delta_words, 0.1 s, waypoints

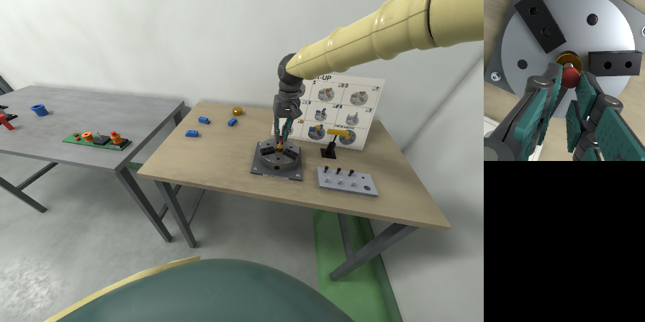R 151 396 564, 0 100 0, -100 0 1, 17. Base. Head 44 44. Camera 522, 0 69 72, 100 0 0

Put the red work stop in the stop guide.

R down 18 cw 1 close 17
